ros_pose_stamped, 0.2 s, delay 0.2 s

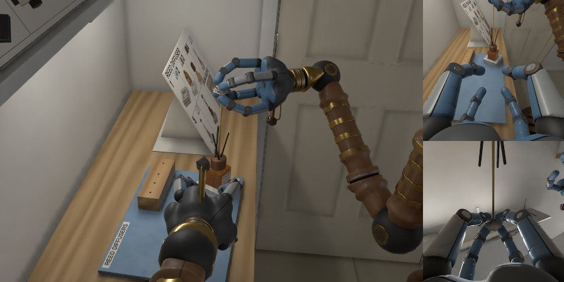R 562 -320 314, 76 65 2, -46 53 71, 23, tips 0 -21 178, 20 0 177, 0 22 177, -23 0 178. L 503 -59 186, 21 -89 -41, -62 -44 65, 60, tips 0 40 179, 40 0 179, 0 -40 179, -40 0 179. Camera 269 619 787, 27 -80 -53, -94 -33 2
right_pose: {position: {x: 0.5620, y: -0.3205, z: 0.3138}, orientation: {x: 0.030, y: 0.701, z: 0.483, w: 0.524}}
right_gripper: {position: 0.0230}
right_thumb: {thumb_x: 0.0000, thumb_y: -0.0205, thumb_z: 0.1777}
right_index: {index_x: 0.0204, index_y: -0.0003, index_z: 0.1774}
right_middle: {middle_x: 0.0003, middle_y: 0.0220, middle_z: 0.1774}
right_ring: {ring_x: -0.0230, ring_y: 0.0001, ring_z: 0.1776}
left_pose: {position: {x: 0.5028, y: -0.0587, z: 0.1858}, orientation: {x: 0.807, y: -0.231, z: 0.264, w: 0.476}}
left_gripper: {position: 0.0603}
left_thumb: {thumb_x: 0.0000, thumb_y: 0.0397, thumb_z: 0.1787}
left_index: {index_x: 0.0396, index_y: 0.0001, index_z: 0.1786}
left_middle: {middle_x: -0.0003, middle_y: -0.0403, middle_z: 0.1791}
left_ring: {ring_x: -0.0397, ring_y: 0.0000, ring_z: 0.1791}

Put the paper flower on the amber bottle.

right_pose: {position: {x: 0.5622, y: -0.3210, z: 0.3088}, orientation: {x: 0.030, y: 0.701, z: 0.483, w: 0.524}}
right_gripper: {position: 0.0198}
right_thumb: {thumb_x: 0.0000, thumb_y: -0.0189, thumb_z: 0.1767}
right_index: {index_x: 0.0193, index_y: -0.0002, index_z: 0.1770}
right_middle: {middle_x: -0.0008, middle_y: 0.0200, middle_z: 0.1764}
right_ring: {ring_x: -0.0218, ring_y: -0.0001, ring_z: 0.1769}
left_pose: {position: {x: 0.5029, y: -0.0589, z: 0.1857}, orientation: {x: 0.807, y: -0.231, z: 0.263, w: 0.475}}
left_gripper: {position: 0.0602}
left_index: {index_x: 0.0394, index_y: 0.0000, index_z: 0.1786}
left_middle: {middle_x: -0.0005, middle_y: -0.0400, middle_z: 0.1791}
left_ring: {ring_x: -0.0396, ring_y: 0.0000, ring_z: 0.1792}
